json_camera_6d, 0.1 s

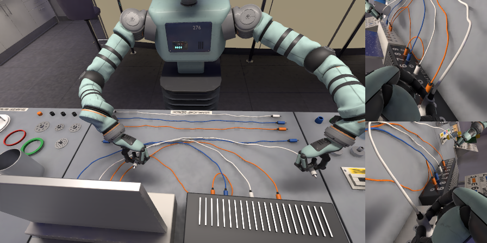R -146 139 578, -1 91 41, 99 8 -14, 3, tips 15 27 91, 15 49 91, 5 37 53. L 377 148 529, 20 90 38, 98 -15 -15, 3, tips 15 -27 90, 15 -49 92, 5 -38 53. Base. Camera 634, -6 -65 -75
{"right": {"position": [-0.146, 0.139, 0.578], "rotation": [0.164, -0.404, 0.900, 0.986, 0.081, -0.144], "gripper": 0.003, "thumb": [0.015, 0.027, 0.091], "index": [0.015, 0.049, 0.091], "middle": [0.005, 0.037, 0.053]}, "left": {"position": [0.377, 0.148, 0.529], "rotation": [0.076, -0.399, 0.914, 0.978, -0.151, -0.147], "gripper": 0.003, "thumb": [0.015, -0.027, 0.090], "index": [0.015, -0.049, 0.092], "middle": [0.005, -0.038, 0.053]}, "base": [0.000, 0.000, 0.000]}

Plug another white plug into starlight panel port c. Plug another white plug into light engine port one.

{"right": {"position": [-0.146, 0.146, 0.587], "rotation": [0.164, -0.408, 0.898, 0.986, 0.081, -0.143], "gripper": 0.000, "thumb": [0.016, 0.032, 0.089], "index": [0.016, 0.043, 0.089], "middle": [0.005, 0.038, 0.053]}, "left": {"position": [0.378, 0.154, 0.538], "rotation": [0.074, -0.398, 0.915, 0.977, -0.154, -0.146], "gripper": 0.000, "thumb": [0.016, -0.032, 0.088], "index": [0.016, -0.044, 0.089], "middle": [0.005, -0.038, 0.053]}, "base": [0.000, 0.000, 0.000]}
